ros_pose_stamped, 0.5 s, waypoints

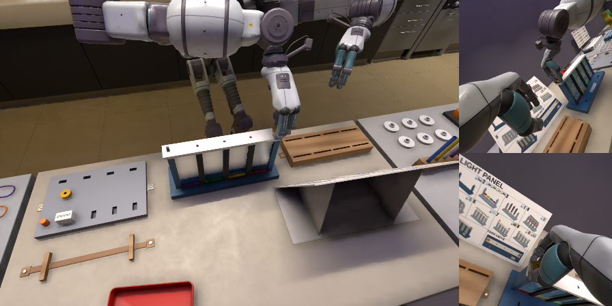R 758 -122 197, 3 1 -100, 96 -29 2, 19, tips 22 37 153, 31 74 155, 6 78 155. L 682 124 244, 32 -32 -89, -62 64 -45, 31, tips 21 -32 153, 30 -83 155, 6 -84 155. Camera 1136 -459 669, -57 27 -78, 40 91 2
right_pose: {position: {x: 0.7582, y: -0.1217, z: 0.1973}, orientation: {x: 0.803, y: 0.596, z: 0.014, w: 0.005}}
right_gripper: {position: 0.0188}
right_thumb: {thumb_x: 0.0223, thumb_y: 0.0368, thumb_z: 0.1532}
right_index: {index_x: 0.0305, index_y: 0.0740, index_z: 0.1547}
right_middle: {middle_x: 0.0061, middle_y: 0.0780, middle_z: 0.1546}
left_pose: {position: {x: 0.6820, y: 0.1243, z: 0.2439}, orientation: {x: -0.364, y: 0.902, z: -0.215, w: 0.089}}
left_gripper: {position: 0.0310}
left_thumb: {thumb_x: 0.0212, thumb_y: -0.0320, thumb_z: 0.1531}
left_index: {index_x: 0.0301, index_y: -0.0832, index_z: 0.1545}
left_middle: {middle_x: 0.0059, middle_y: -0.0837, middle_z: 0.1547}

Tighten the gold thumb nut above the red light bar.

right_pose: {position: {x: 0.7579, y: -0.1220, z: 0.1972}, orientation: {x: 0.926, y: 0.377, z: 0.008, w: 0.014}}
right_gripper: {position: 0.0038}
right_thumb: {thumb_x: 0.0240, thumb_y: 0.0522, thumb_z: 0.1491}
right_index: {index_x: 0.0292, index_y: 0.0636, index_z: 0.1515}
right_middle: {middle_x: 0.0065, middle_y: 0.0698, middle_z: 0.1516}
left_pose: {position: {x: 0.6815, y: 0.1243, z: 0.2436}, orientation: {x: -0.364, y: 0.902, z: -0.215, w: 0.089}}
left_thumb: {thumb_x: 0.0214, thumb_y: -0.0319, thumb_z: 0.1532}
left_index: {index_x: 0.0301, index_y: -0.0833, index_z: 0.1545}
left_middle: {middle_x: 0.0059, middle_y: -0.0835, middle_z: 0.1547}
